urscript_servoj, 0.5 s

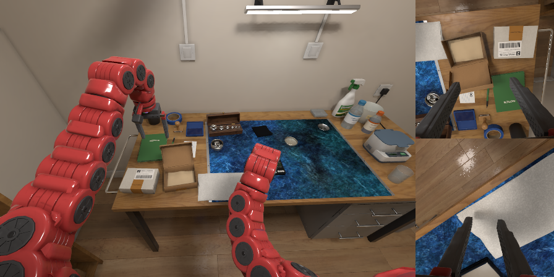R joints 27 11 -30 23 -61 -40 9, 585 -225 804, 7 -4 -100, 64 77 2, 40. L joints 39 34 -24 6 11 -40 15, 692 180 1038, 7 0 -100, 0 100 0, 80. Torso joints 634. Camera 168 -3 1506, 73 -3 -69, -4 -100 0
servoj([0.4735, 0.1895, -0.5229, 0.4077, -1.0700, -0.6947, 0.1631]) # right
rq_move(129) # right
servoj([0.6881, 0.6009, -0.4273, 0.1116, 0.1854, -0.6964, 0.2582]) # left
rq_move(0) # left
set_torso([0.634])

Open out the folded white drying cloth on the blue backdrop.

servoj([0.5523, 0.1893, -0.5049, 0.4002, -1.0462, -0.6938, 0.2455]) # right
servoj([0.6869, 0.6010, -0.4270, 0.1113, 0.1856, -0.6961, 0.2585]) # left
